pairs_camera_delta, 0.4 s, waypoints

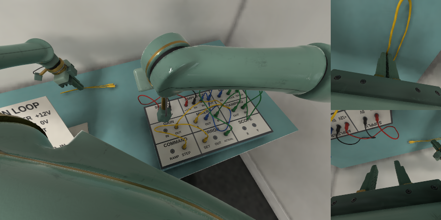R -28 -88 420, -18 -12 98, -95 27 -15, 40. L -409 -111 700, 19 46 87, -22 -84 50, 3. Base. Head 26 60. Camera 606, 0 -49 -87

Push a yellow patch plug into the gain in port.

R: position x=-3 y=+2 z=-2 | L: position x=+37 y=-38 z=-89 rotation rx=-5.2 ry=-7.6 rz=-10.9 grip=-3 | base forward=+0 left=+0 turn_left=+0.0 | head pan=-0.1 tilt=+0.0
